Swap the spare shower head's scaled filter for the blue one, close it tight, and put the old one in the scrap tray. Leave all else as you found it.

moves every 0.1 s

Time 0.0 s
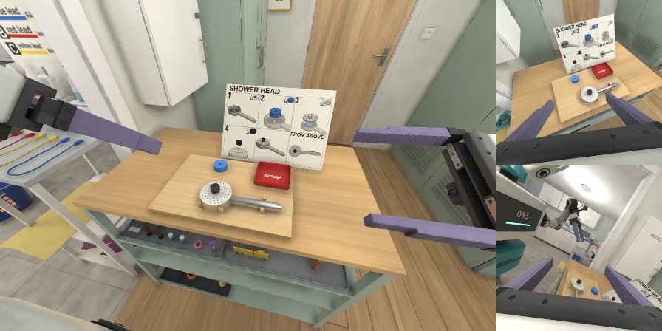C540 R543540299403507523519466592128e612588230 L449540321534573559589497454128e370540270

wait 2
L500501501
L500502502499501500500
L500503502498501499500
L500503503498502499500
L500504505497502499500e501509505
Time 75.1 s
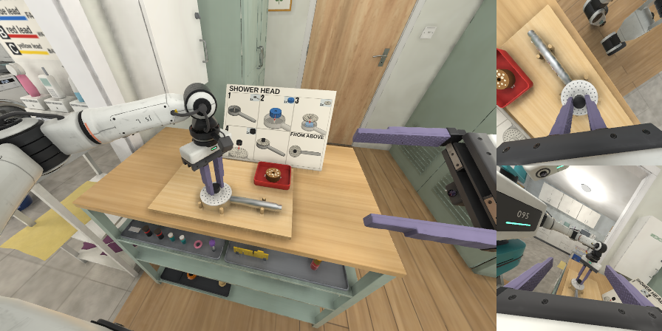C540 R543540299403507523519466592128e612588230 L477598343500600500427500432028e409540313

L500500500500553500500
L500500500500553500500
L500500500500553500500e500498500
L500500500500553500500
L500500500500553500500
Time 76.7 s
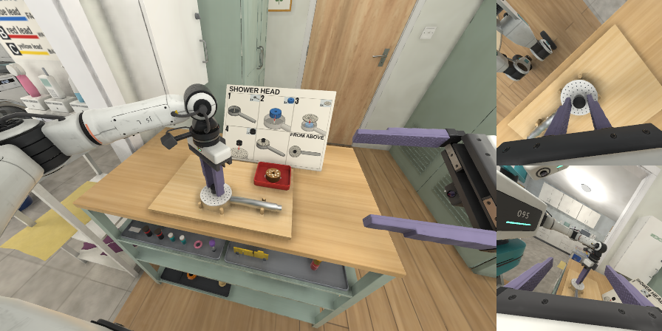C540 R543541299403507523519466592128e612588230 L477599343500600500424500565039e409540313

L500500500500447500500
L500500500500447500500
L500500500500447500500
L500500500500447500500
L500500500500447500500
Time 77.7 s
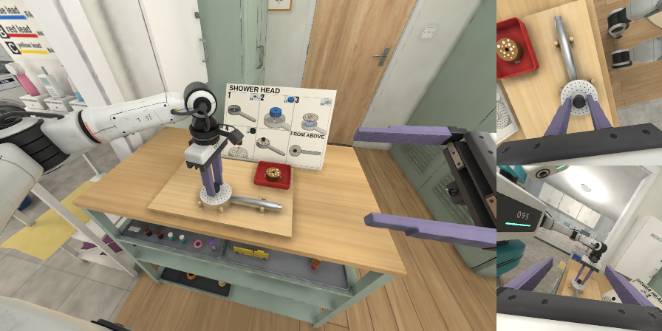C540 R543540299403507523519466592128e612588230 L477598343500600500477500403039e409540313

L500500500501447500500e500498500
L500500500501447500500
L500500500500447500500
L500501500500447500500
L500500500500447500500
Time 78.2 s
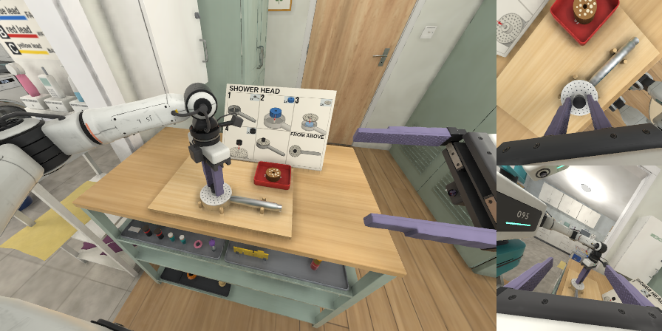C540 R543540299403507523519466592128e612588230 L477598343500600500563500423039e409540313

L500499500500447500500e500499500
L500500500500447500500
L500500500501447500500
L500500500501447500500
L500500500500447500500e500499500
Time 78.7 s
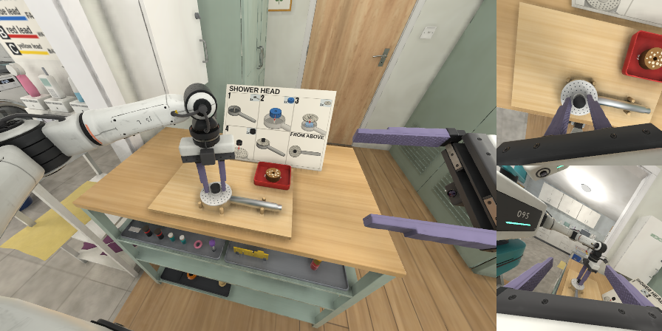C540 R543541299403507523519466592128e612588230 L477598343500600500597500524039e409541313

L500500500500447500500
L500500500500447500500
L500501500500447500500
L500500500500447500500
L500500500500447500500e499497500
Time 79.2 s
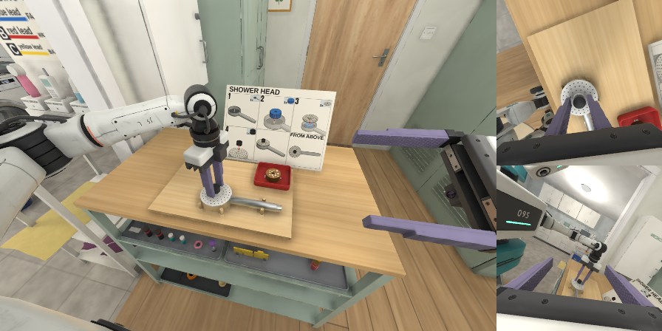C540 R543541299403507523519466592128e612588229 L477599343500600500531500595039e409541313

L500500500500451500500
L500500500500470500500
L500499500500490500500
hold
L500500500500500500476
hold
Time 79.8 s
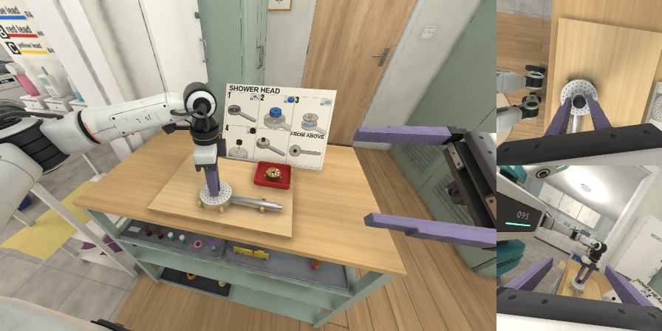C540 R543540299403507523519466592128e612588230 L477598343500600500494500600039e409540313

hold
hold
hold
hold
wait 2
L500500500500523500500
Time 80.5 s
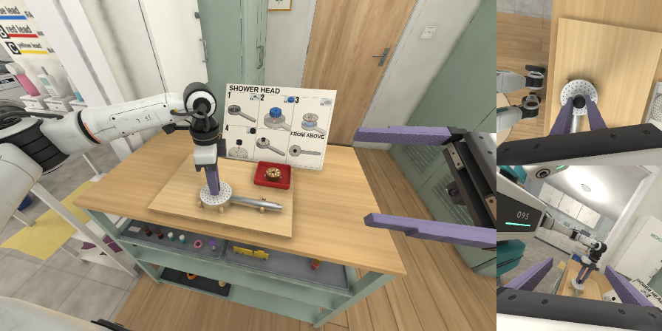C540 R543540299403507523519466592128e612588230 L477598343500600500494500600029e409540313

L500500500500545500500
L500500500500552500500
L500500500500553500500
L500500500500553500500
L500500500500553500500
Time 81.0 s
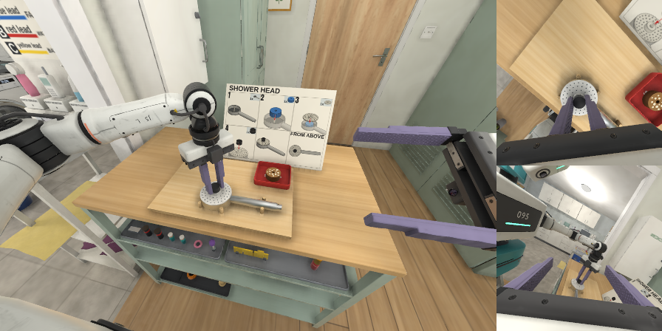C540 R543540299403507523519466592128e612588230 L477598343500600500584500555029e408540313

L500500500500553500500
L500500500500553500500e500498500
L500500500500554500500
L500500500500554500500
L500500500500553500500
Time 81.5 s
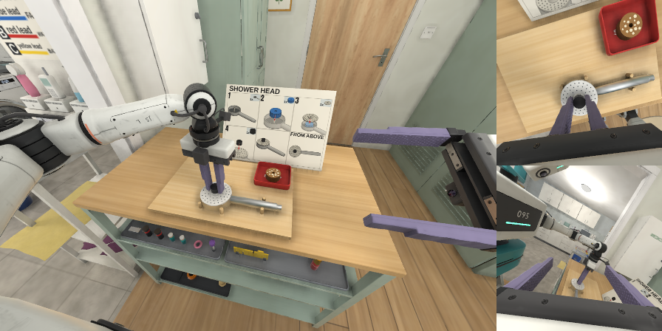C540 R543541299403507523519466592128e612588230 L477598343500600500594500466029e409540313

L500500500500553500500
L500500500500553500500
L500500500500553500500e500498500
L500500500500553500500
L500500500500553500500
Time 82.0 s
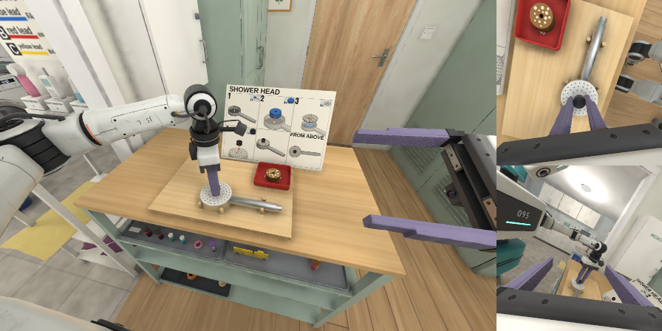C540 R543541299403507523519466592128e612588230 L477599343500600500511500401029e409540313

L500500500500553500500
L500500500500553500500
L500500500500553500500
L500500500500553500500
L500500500500553500500e499495500
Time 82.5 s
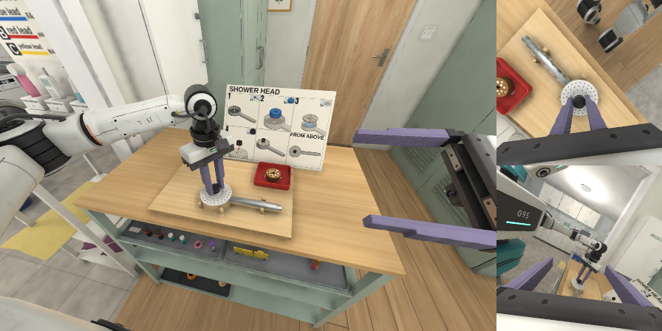C540 R543541299403507523519466592128e612588230 L477599343500600500421500439029e409541313

L500500500500553500500
L500500500500553500500
L500500500500553500500
L500500500500553500500
L500500500500554500500
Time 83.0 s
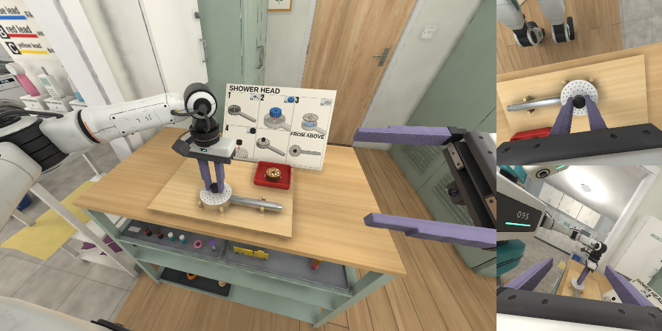C540 R543540299403507523519466592128e612588230 L477598343500600500403500526029e409539313

L500500500500554500500
L500500500500549500514
L500500500500530500510
L500500500500510500500
hold
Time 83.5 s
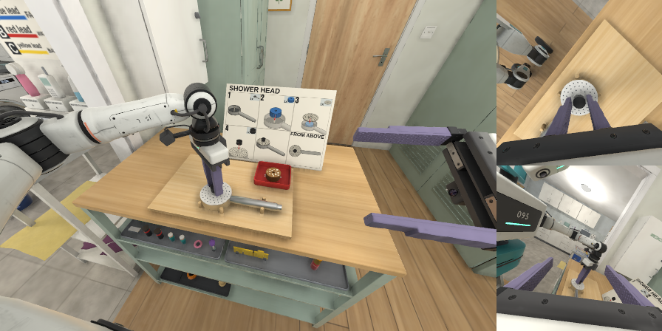C540 R543540299403507523519466592128e612588230 L477598343500600500441500581039e409539313

L500500500500500500500
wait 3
L500500500500478500500
L500500500500456500500
L500500500500449500500e500498500
L500500500500449500500
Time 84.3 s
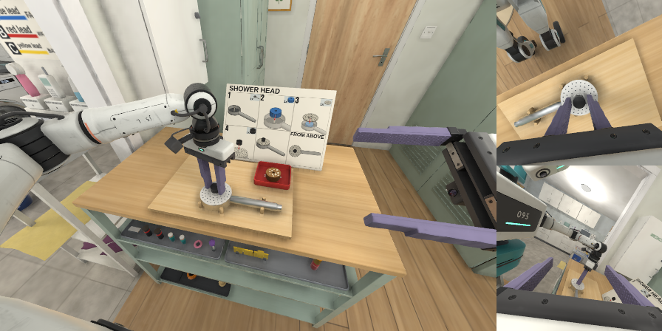C540 R543540299403507523519466592128e612588230 L477599343500600500409500541039e409540313

L500500500500449500500
L500501500500448500500
L500500500500448500500
L500500500500449500500
L500500500500449500500e499496500
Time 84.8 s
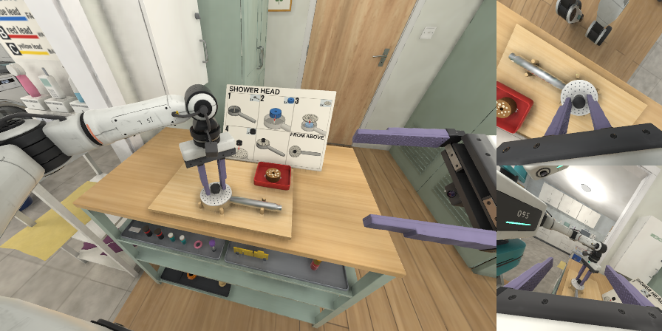C540 R543541299403507523519466592128e612588230 L477599343499600500416499446039e409541313

L500500500500449500500
L500499500501449500500
L500499500501449499500
L500500500500448499500
L500500500500448500500
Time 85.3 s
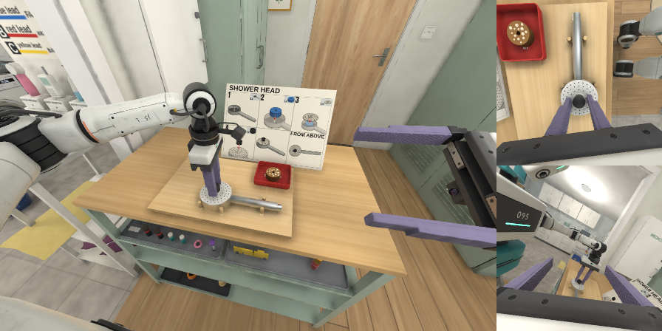C540 R543540299403507523519466592128e612588230 L477598343500600500499500400039e408539313

L501500500500449500500
L500500500500449500500
L500501500500449500500
L500501500500449500500
L500500500500449500500
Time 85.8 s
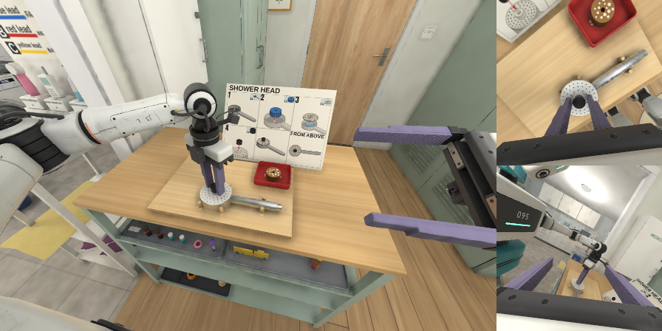C540 R543540299403507523519466592128e612588230 L477598343500600500583500444039e409540313

L500499500500448500500
L500500500500448500500e500497500
L500500500500452500500
L500500500500471500500
L500500500500491500500
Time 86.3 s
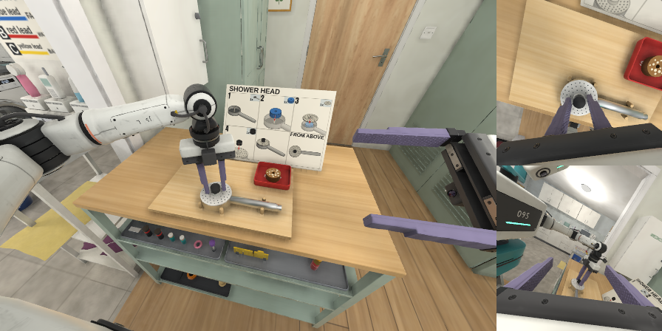C540 R543541299403507523519466592128e612588230 L477599343500600500597500525039e409540313

hold
L500500500500500500476
hold
hold
hold
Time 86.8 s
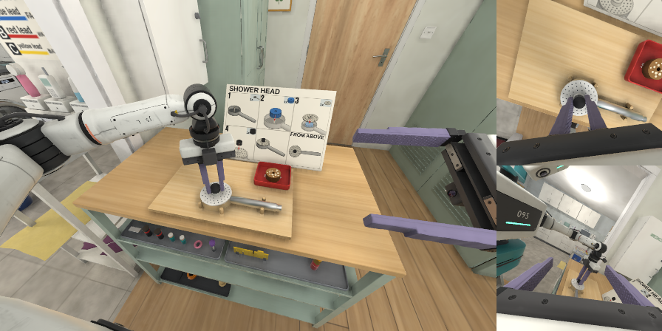C540 R543541299403507523519466592128e612588230 L477599343500600500596500526029e409540313

hold
hold
L500500500500521500500
L500500500500543500500
L500500500500550500500
L500500500500550500500
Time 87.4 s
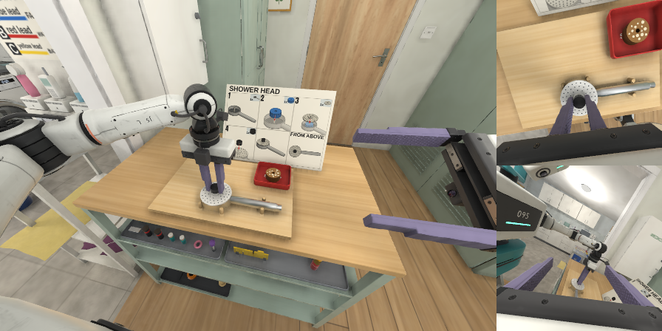C540 R543541299403507523519466592128e612588230 L477599343500600500597500475028e409540313

L500500500500549500500
L500500500500549500500
L500500500500550500500
L500500500500550500500
L500500500500550500500e499495500
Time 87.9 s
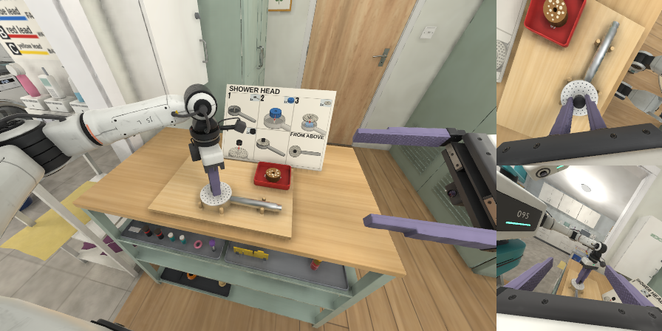C540 R543540299403507523519466592128e612588230 L477599343500600500527500404028e409541313

L500500500500550500500
L500500500500550500500
L500500500500550500500
L500500500500550500500
L500500500500550500500
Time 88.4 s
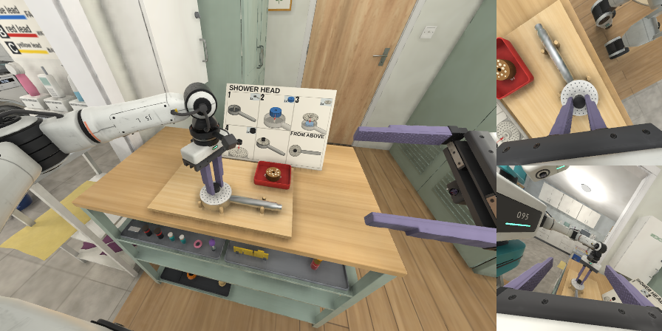C540 R543540299403507523519466592128e612588230 L477598343500600500436500423028e409539313

L500500500500550500500
L500500500500550500500
L500500500500550500500
L500500500500549500500
L500500499500546500500e500497500
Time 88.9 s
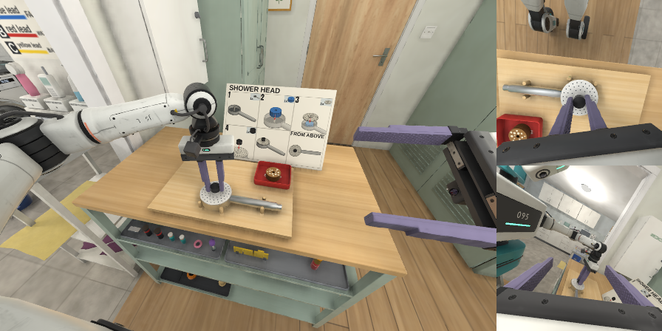C540 R543540299403507523519466592128e612588230 L477598343500600500400500496029e409539313

L500500499500543500500
L500500500500541500500
L500500500500540500500
L500500500500541500500
L500500500500538500500
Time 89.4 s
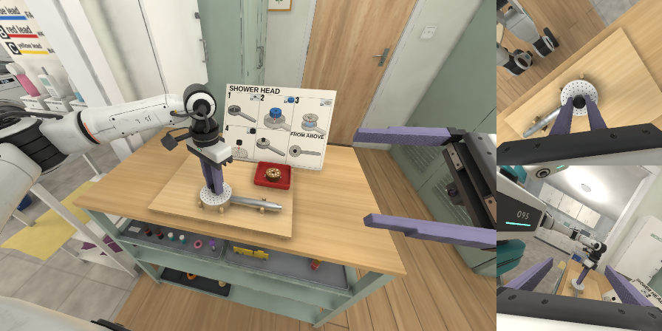C540 R543540299403507523519466592128e612588230 L477599343500600500430500571029e408539313

L501500500500525500500
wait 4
L500500499500501500515
hold
hold
hold
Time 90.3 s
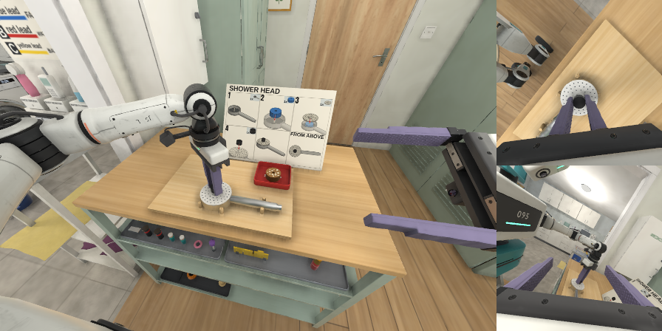C540 R543540299403507523519466592128e612588230 L477599343500600500440500580030e408539313

hold
hold
L500500501
hold
hold
hold
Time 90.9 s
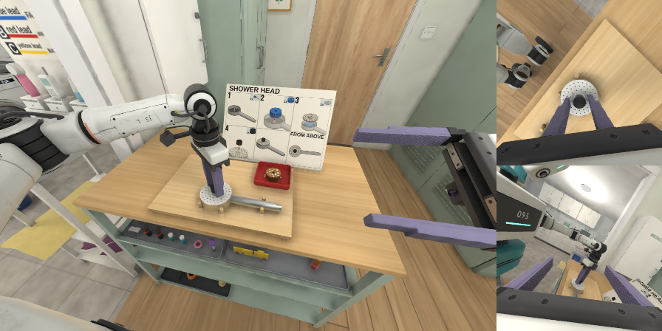C540 R543540299403507523519466592128e612588230 L477599343500600500441500581044e408540313

L500490500
L500480500501499500514
L500473499504495498500
L499471497507490496518
L497474493508488495500
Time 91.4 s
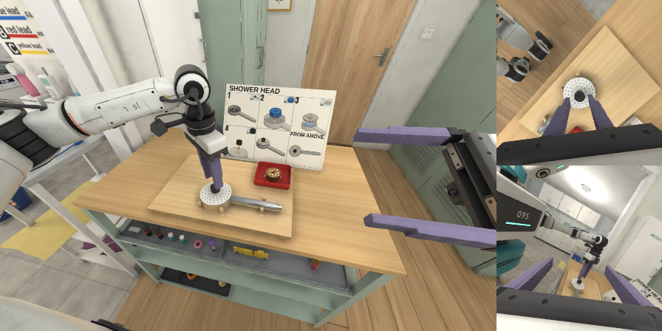C540 R543540299403507523519466592128e612588230 L477588342503600506435497576044e406536312

L497477490508488494527
L496481488508487495500
L495484486508487495509e485491489
L494486484508488495500
L494487482507488495500
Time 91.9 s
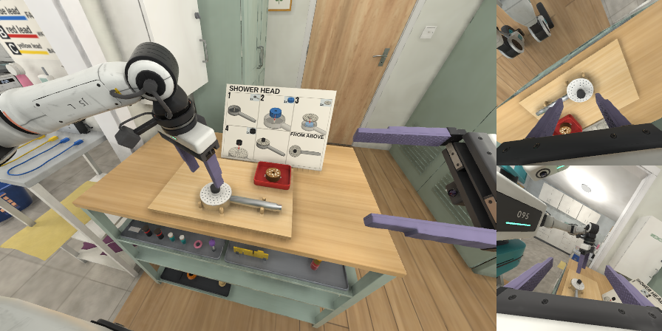C540 R543540299403507523519466592128e612588230 L474577335509597524418494557080e397532306

L494488483506490496500
L495490486504493497500
L497495492502496498500
L499499497
hold
